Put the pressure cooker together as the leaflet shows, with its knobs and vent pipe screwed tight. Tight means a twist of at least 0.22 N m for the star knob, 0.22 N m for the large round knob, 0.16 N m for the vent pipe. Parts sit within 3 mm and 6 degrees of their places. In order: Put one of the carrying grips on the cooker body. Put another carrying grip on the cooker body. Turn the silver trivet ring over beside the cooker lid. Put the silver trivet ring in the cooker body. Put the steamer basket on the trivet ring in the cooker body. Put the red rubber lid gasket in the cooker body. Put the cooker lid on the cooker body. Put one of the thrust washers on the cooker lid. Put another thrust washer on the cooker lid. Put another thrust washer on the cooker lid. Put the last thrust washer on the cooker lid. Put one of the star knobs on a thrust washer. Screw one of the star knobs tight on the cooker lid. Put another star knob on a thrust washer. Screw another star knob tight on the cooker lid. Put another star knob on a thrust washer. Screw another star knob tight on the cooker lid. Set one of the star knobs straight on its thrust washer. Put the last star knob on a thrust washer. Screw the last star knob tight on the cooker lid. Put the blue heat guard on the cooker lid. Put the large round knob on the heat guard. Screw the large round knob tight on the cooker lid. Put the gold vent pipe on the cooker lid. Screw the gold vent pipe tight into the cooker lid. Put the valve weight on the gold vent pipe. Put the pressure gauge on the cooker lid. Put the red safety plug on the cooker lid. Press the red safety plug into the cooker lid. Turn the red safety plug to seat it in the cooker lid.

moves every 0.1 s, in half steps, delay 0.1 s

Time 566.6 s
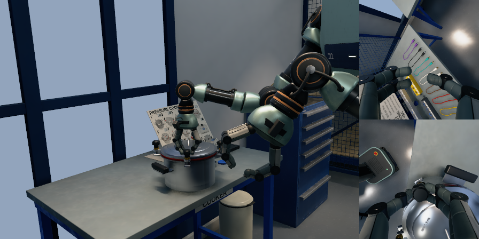C512 R505594543499600499414499551021t500481645i512519647m488520646e583547536 L529562403442581504581559495025t500522630i512480631m488480630e626552370

Rt500509497i500491497m500492497
Rt500514495i500487496m500488496
hold
Rt500514495i500487496m500488497
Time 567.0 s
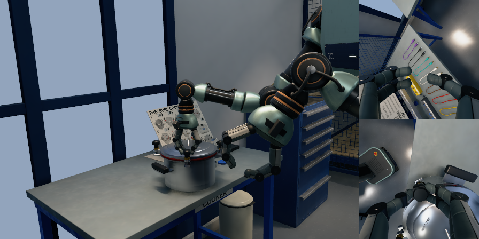C512 R505594543499600499414499551021t500482644i512519647m488520646e583547536 L529562403442581504581559495025t500522630i512480631m488480630e626552370

hold
hold
hold
Rt500513496m500489497
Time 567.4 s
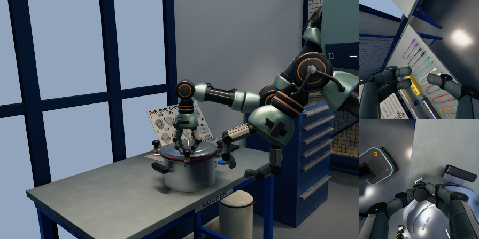C512 R505594543498600499414499552020t500482644i512519647m488520646e583547536 L529562402442581504581559495025t500522630i512480631m488480630e626552370

R502508502500508500500i500487496
R502506502500522500500t500512496
R502508502500532500500i500488496m500490497
R500506502500536500500t500511496i500489496
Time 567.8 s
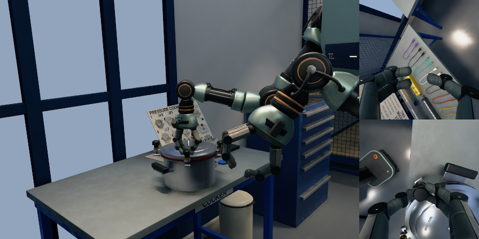C512 R505594543498600500419499559020t500482645i512518647m488520646e583547536 L529562402442581504581559495025t500522630i512480631m488480630e626552370

R502506502500532500500
R502504500t500511496i500490497m500491498
R502502500500510498500m500491498
Rt500512496
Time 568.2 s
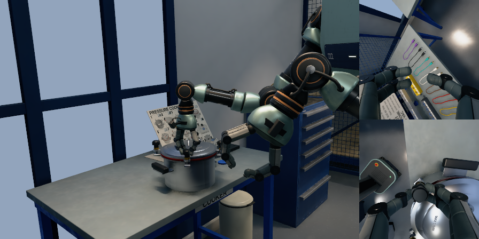C512 R505594543498600499429499570020t500481645i512518647m488520646e583547536 L529562403442581504581559495025t500522630i512480631m488480630e626552370

hold
Rt500511496
Ri500491497m500492498
Rt500510496
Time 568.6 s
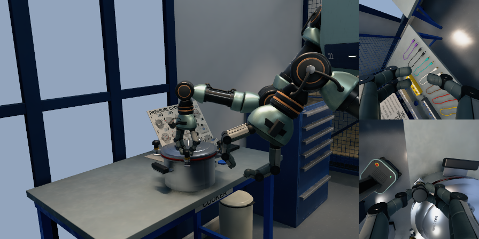C512 R505594543499600499429500571020t500481645i512518647m488519646e583547536 L529562403442581504581559495025t500522630i512480631m488480630e626552370

hold
Rt500510497
Rt500511496i500490496m500491497
Rt500513496i500488496m500489497
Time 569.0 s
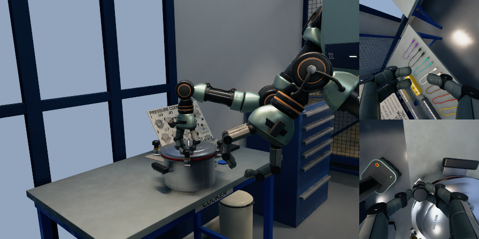C512 R505594543499600499430500571021t500481644i512519647m488520646e582547536 L529562402442581504581559495025t500522630i512480631m488480630e626552370

hold
Rt500515495i500486495m500487496
Rt500512496i500491496m500490497
Rt500504499i500497499m500497499
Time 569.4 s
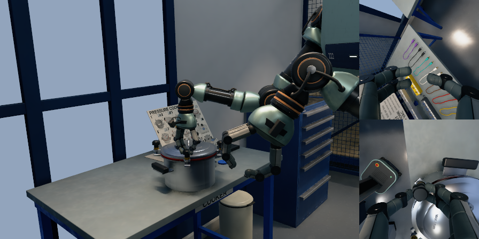C512 R505594543499600499430500571020t500482644i512519647m488520646e582547536 L529562402442581504581559495025t500522630i512480631m488480630e626552370

Rt500496500i500503500m500503500
Rt500492501i500507501m500507501
Rt500491501i500509500m500507501
Ri500506500
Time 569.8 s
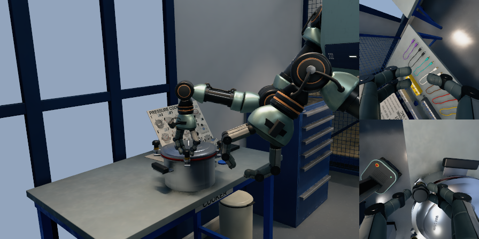C512 R505595542499600499430500572032t500475645i512524647m488526647e582547536 L528562403442581504581559495025t500522630i512480631m488480630e626552370

Rm500502500
Ri500501500
hold
hold
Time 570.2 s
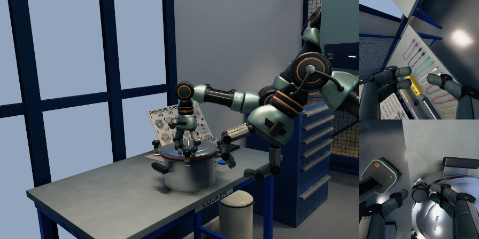C512 R505595543499600499431500572040t500471646i512529647m488528647e583547536 L529562403442581504581559495025t500522630i512480631m488480630e626552370

hold
hold
hold
hold
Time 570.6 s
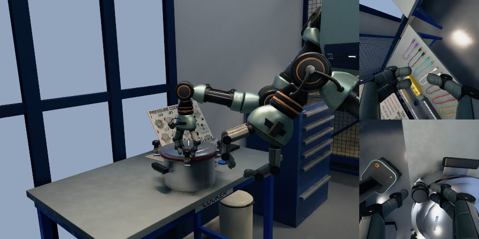C512 R505595543499600499431500572041t500471646i512529647m488528647e583547536 L528562403442581504581559495025t500522630i512480631m488480630e626552370

R504496500
R504488500
R502476498
R497464494
R491458485500496500500
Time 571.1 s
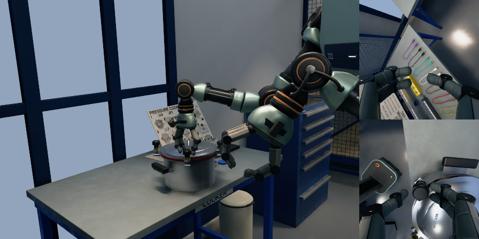C512 R505592543499600499431500572041t500471646i512529647m488528647e582547536 L529562403442581504581559495025t500522630i512480631m488480630e626552370

R481458468500474500500
R470464451500448500500
R471476445500428500500
R474482450500418500500
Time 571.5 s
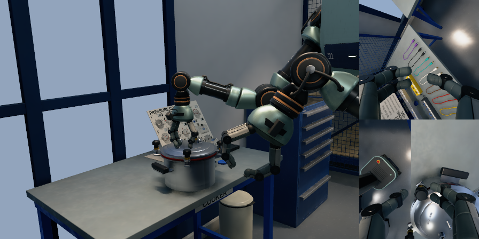C512 R501585537499600499419500558041t500471646i512529647m488528647e577544532 L529562403442581504581559495025t500522630i512480631m488480630e626552370

R478490458500428502500
R479492464500442502500
R483494468500462500500
R488494479500484500500
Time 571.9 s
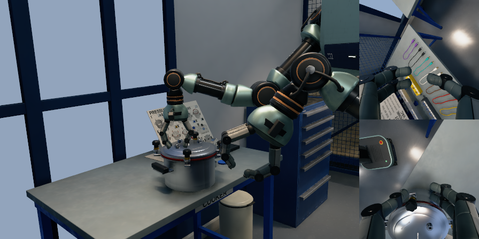C512 R495582527499600499400499510041t500471646i512529647m488528647e573540525 L528562403442581504581559495025t500522630i512480631m488480630e626552370

R495496488
hold
hold
hold
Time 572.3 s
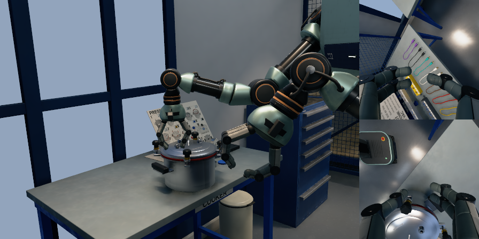C512 R493582524500600499400500503041t500471646i512529647m488528647e571538523 L528562403442581504581559495025t500522630i512480631m488480630e626552370

hold
hold
B503499497
B512497490
B525493480
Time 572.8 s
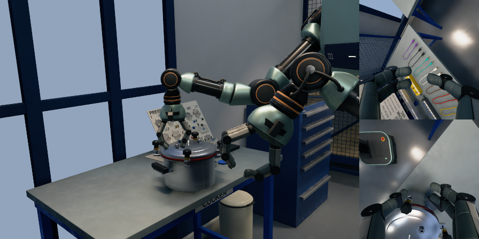C512 R493582525499600499400499503041t500471646i512529647m488528647e571538523 L528562403442581504581559495025t500522630i512480631m488480630e625551370

B537490470
B547486461
B554484455
B556484453
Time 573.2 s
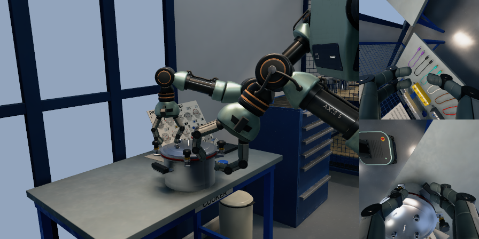C512 R486581541499600499401499511041t500471646i512529647m488528647e562538533 L511562416442581509580559488025t500522630i512480631m488480630e604552377

B553485456
B547486460
B539488466
B528492476
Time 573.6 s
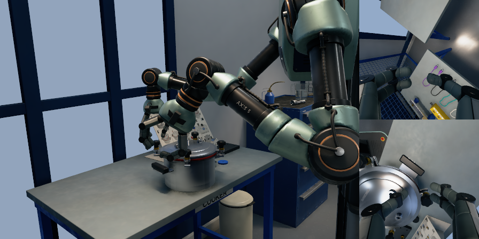C512 R473582570500600499403500524041t500471646i512529647m488528647e549538552 L481562444444581516578558478025t500522630i512480631m488480630e570551390

B516496486
hold
hold
hold
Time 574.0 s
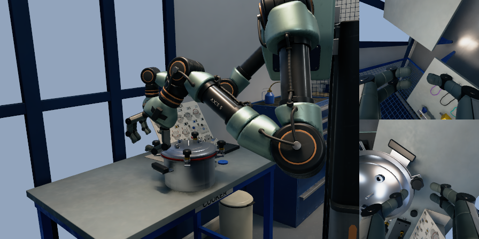C512 R471582581499600499404500529041t500471646i512529647m488528647e546539558 L473562455445581519577558474025t500522630i512480631m488480630e559551396

hold
hold
hold
hold
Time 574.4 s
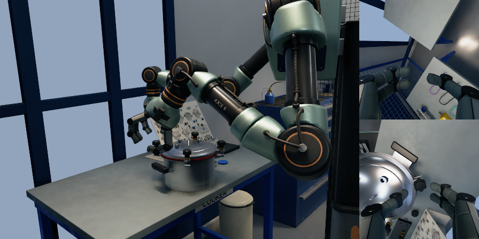C512 R472581579499600499404499529041t500471646i512529647m488528647e546538558 L474562453445581519577559474025t500522630i512480631m488480630e559552396

hold
hold
R508500497t500498500i500502500m500502500
R510506497
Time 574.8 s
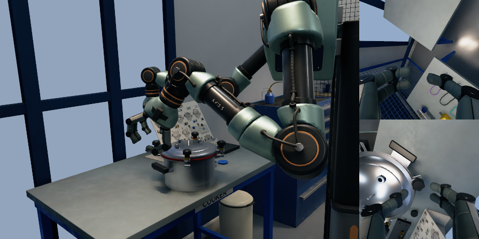C512 R471582580499600499404499529041t500471646i512529647m488528647e546538558 L474562453445581519577559474025t500522630i512480631m488480630e559551396

R508510499
R504510500
R502506500
L502498500
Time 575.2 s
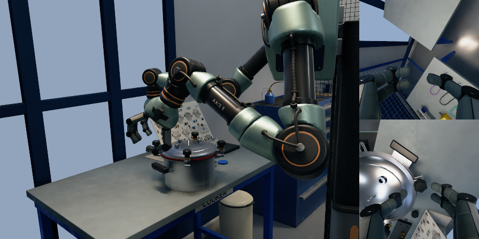C512 R472584580499600499404499529044t500469646i512530647m488530647e547539558 L474562453445581519577559474025t500522630i512480631m488480630e559552396

hold
hold
hold
hold
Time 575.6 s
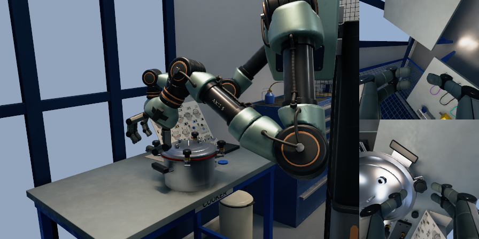C512 R472584579499600499404499529044t500469646i512530647m488530647e547539558 L474562453445581519577559474025t500522630i512480631m488480630e559552397

R502512502500482500500
R502526504500462500500
R504538504500446500500
R504540504500442502500
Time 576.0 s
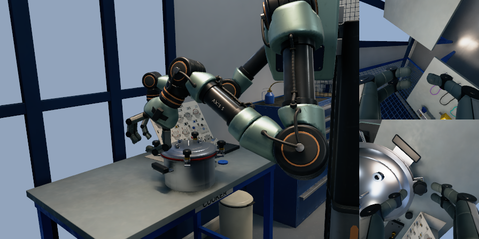C512 R472588580500600499401500511044t500469646i512530647m488530647e547540558 L474562453445581519577559474025t500522630i512480631m488480630e559552397

R504534502500462502500
R504524502500486500500
R504512500
hold
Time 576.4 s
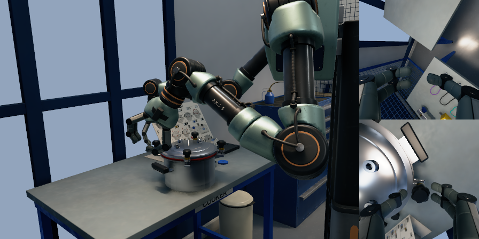C512 R472595581500600499401500488044t500469646i512530647m488530647e548540558 L474562453445581519577559474025t500522630i512480631m488480630e559552397

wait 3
R502498502t500504500i500496500m500496500
Rt500505500i500495500m500495500
Rt500505500i500495500m500495500
Rt500505500i500495500m500495500
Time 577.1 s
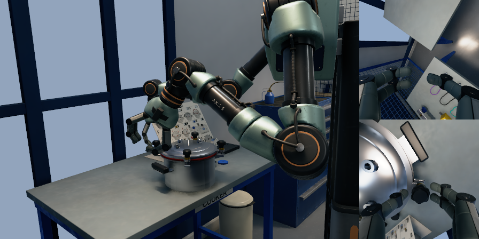C512 R472595581500600499401500488039t500472646i512528647m488527647e548540559 L474562453445581519577559474025t500522630i512480631m488480630e559552397

Rt500505500i500495500m500495500
R502498500t500505500i500495500m500495500
Rt500505500i500494500m500494500
Rt500506500i500494500m500494500
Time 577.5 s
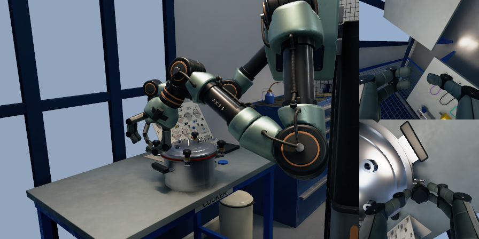C512 R472595581500600499401500488029t500477646i512523647m488523647e548540559 L474562453445581519577559474025t500522630i512480631m488480630e559552397

Rt500506499i500494499m500493499
Rt500507499i500493499m500492499
Rt500507499i500493499m500492499
Rt500504499i500497499m500496499
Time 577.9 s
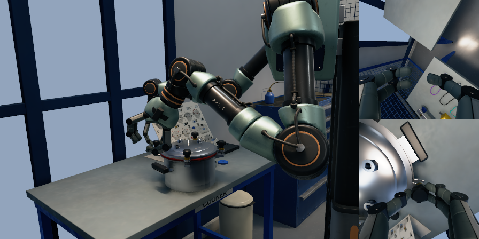C512 R472594581500600499401499488024t500479646i512519647m488520648e548540559 L474562453445581519577559474025t500522630i512480631m488480630e559552397

Rt500508497i500494498m500493498
R504504500500504500500m500494498
R504504500500508500500t500507498i500495498
R504504502500510500500i500495499
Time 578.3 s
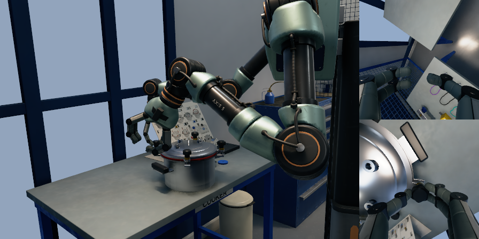C512 R472594581500600499401499489022t500480646i512519647m488520648e548540559 L474562453445581519577559474025t500522630i512480631m488480630e559552397

R502504502498516500500t500507498m500493498
R502502500500524500500i500494499
R504500500500530500500t500506498i500495498
R504500500502530502500i500496499m500494499
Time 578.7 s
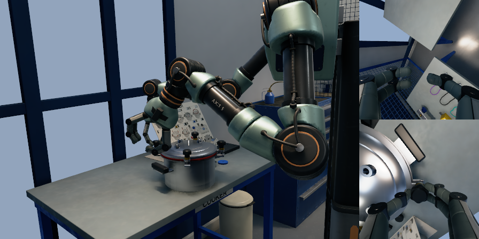C512 R472595581500600498400500500022t500479646i512517647m488519647e548540559 L473562453445581519577559474025t500522630i512480631m488480630e559552397

R504496498502522502500t500506499
Ri500497499m500495499
Rt500505499
R502496498
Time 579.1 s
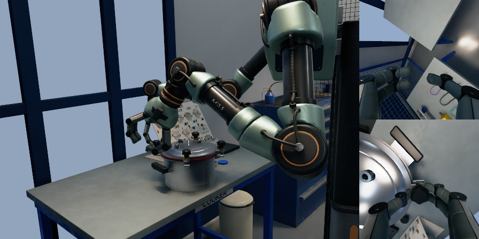C512 R472595581500600498400500509022t500479647i512518648m488521648e548540559 L474562454445581519577559474025t500522630i512480631m488480630e559552396

Ri500497499m500494499
Rt500504498
hold
hold
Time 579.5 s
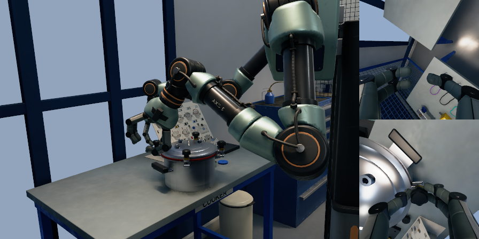C512 R472595580499600499401499513022t500479646i512516647m488520648e548540558 L473562453445581519577559474025t500522630i512480631m488480630e559552396

Rt500504499
hold
Ri500500499
hold
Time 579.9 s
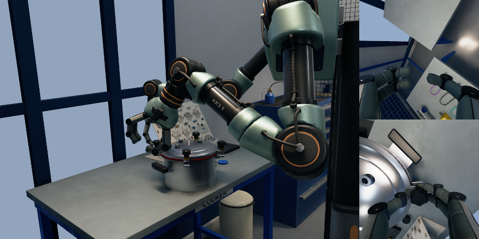C512 R472595580499600499401499513022t500479646i512516647m488521648e548540558 L474562453445581519577559474025t500522630i512480631m488480630e559552396

hold
Rm500495499
R504498502498504500500i500499500
R504498502498520500500
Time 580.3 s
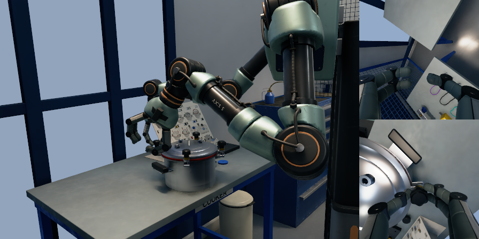C512 R472595580499600499401499514023t500479647i512516646m488521648e548540558 L474562453445581519577559474025t500522630i512480631m488480630e559552397

R502500502500526500500
R502500502
hold
hold
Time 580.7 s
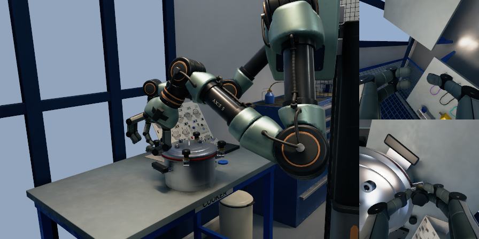C512 R472595580499600499403500526023t500479646i512516647m488522648e548540558 L474562453445581519577559474025t500522630i512480631m488480630e559552397

hold
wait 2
Rm500493498
hold
Rt500505499
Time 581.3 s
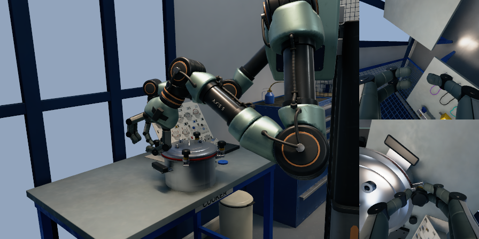C512 R472594580499600499404499526023t500478646i512516646m488522648e548540558 L474562453445581519577559474025t500522630i512480631m488480630e559552397

Rt500506499i500499500
hold
Rt500504499
Rt500502499i500501500m500495499
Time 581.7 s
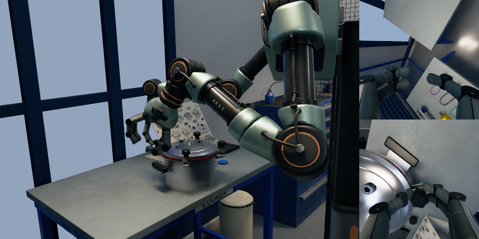C512 R472594580499600499404499527020t500481646i512515646m488521648e548540558 L474562453445581519577559474025t500522630i512480631m488480630e559552397

Rt500499499i500504500m500498499
Rt500494499i500509500m500503499
R504502504500500500500t500491499i500512500m500506499
Rt500493500i500510500m500505499
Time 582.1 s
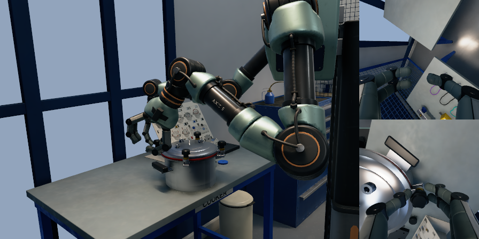C512 R472595580499600499404500526029t500476645i512521646m488524647e548540558 L474562453445581519577559474025t500522630i512480631m488480630e559552397

hold
hold
hold
hold
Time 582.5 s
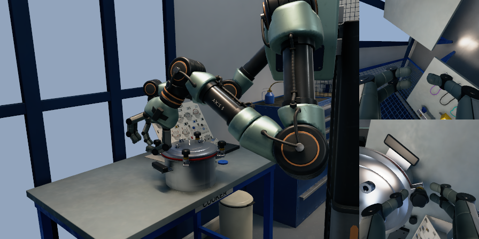C512 R472595581499600499404499527040t500471646i512528647m488528646e548540559 L474562454445581519577559474025t500522630i512480631m488480630e559552397

hold
hold
hold
R504498504500494500500
R505498507500484500500
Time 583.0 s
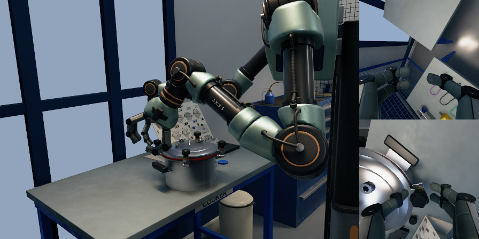C512 R472595581499600499404499526040t500471646i512529647m488528646e548540559 L474562453445581519577559474025t500522630i512480631m488480630e559552397

R507498511500460500500
R509498511500434500500
R507498509500410500500
R504498504498394500500
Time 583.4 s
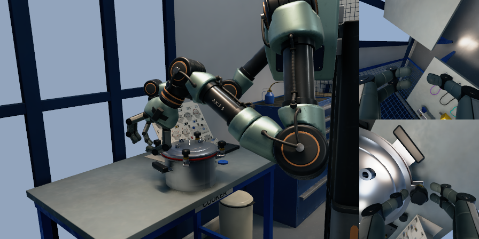C512 R473595583500600499400500499040t500471646i512529647m488528646e549541560 L474562453445581519577559474025t500522630i512480631m488480630e559552397

R502498502498388500500
R502498502500386500500
R502498502500388502500
R500498502500398502500
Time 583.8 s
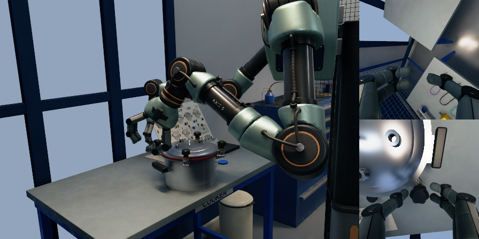C512 R472595584501600498431499428040t500471646i512529647m488528646e549540560 L474562453445581519577559474025t500522630i512480631m488480630e559552397

R500498502500424500500
R502498500500452500500
R502496500500476500500
hold
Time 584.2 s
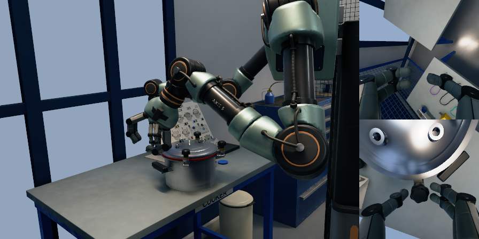C512 R471595584501600499481499402040t500471646i512529647m488528646e548540561 L474562453445581519577559474025t500522630i512480631m488480630e559552397

R502498500
hold
hold
hold
R504498500500510500500t500505500i500495500m500495500
